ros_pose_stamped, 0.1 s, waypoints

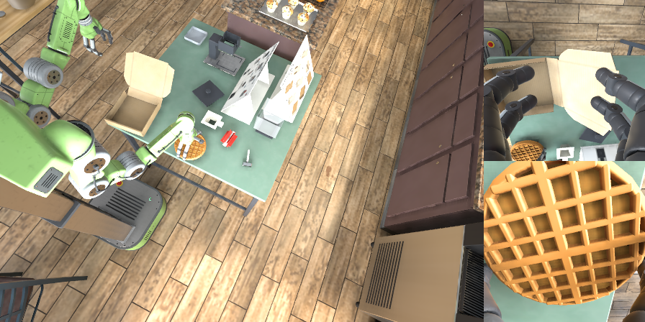R 447 -325 792, 0 1 -100, -100 -1 0, 126, tips 19 -89 136, 18 90 136, -18 89 137, -18 -90 136. L 600 221 1076, 10 0 -100, 100 0 10, 65, tips 18 41 146, 18 -40 146, -18 -40 146, -18 40 146. Base. Camera -22 -723 2064, 38 7 -92, 43 -89 11
right_pose: {position: {x: 0.4471, y: -0.3245, z: 0.7922}, orientation: {x: -0.710, y: 0.704, z: 0.005, w: 0.002}}
right_gripper: {position: 0.1261}
right_thumb: {thumb_x: 0.0185, thumb_y: -0.0886, thumb_z: 0.1363}
right_index: {index_x: 0.0184, index_y: 0.0903, index_z: 0.1359}
right_middle: {middle_x: -0.0184, middle_y: 0.0888, middle_z: 0.1370}
right_ring: {ring_x: -0.0184, ring_y: -0.0899, ring_z: 0.1362}
left_pose: {position: {x: 0.5999, y: 0.2214, z: 1.0763}, orientation: {x: 0.707, y: 0.705, z: 0.035, w: 0.035}}
left_gripper: {position: 0.0647}
left_thumb: {thumb_x: 0.0184, thumb_y: 0.0408, thumb_z: 0.1464}
left_index: {index_x: 0.0184, index_y: -0.0399, index_z: 0.1464}
left_middle: {middle_x: -0.0184, middle_y: -0.0399, middle_z: 0.1464}
left_ring: {ring_x: -0.0184, ring_y: 0.0402, ring_z: 0.1464}
base: {forward: 0.0000, left: 0.0000, turn_left: 0.000}

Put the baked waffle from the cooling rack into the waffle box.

right_pose: {position: {x: 0.4476, y: -0.3250, z: 0.7983}, orientation: {x: -0.710, y: 0.704, z: 0.003, w: 0.002}}
right_thumb: {thumb_x: 0.0179, thumb_y: -0.0774, thumb_z: 0.1419}
right_index: {index_x: 0.0184, index_y: 0.0706, index_z: 0.1450}
right_middle: {middle_x: -0.0184, middle_y: 0.0720, middle_z: 0.1449}
right_ring: {ring_x: -0.0184, ring_y: -0.0709, ring_z: 0.1451}
left_pose: {position: {x: 0.6008, y: 0.2208, z: 1.0755}, orientation: {x: 0.712, y: 0.700, z: 0.033, w: 0.034}}
left_gripper: {position: 0.0645}
left_thumb: {thumb_x: 0.0184, thumb_y: 0.0410, thumb_z: 0.1468}
left_index: {index_x: 0.0184, index_y: -0.0402, index_z: 0.1464}
left_middle: {middle_x: -0.0184, middle_y: -0.0402, middle_z: 0.1464}
base: {forward: 0.0000, left: 0.0005, turn_left: 0.000}
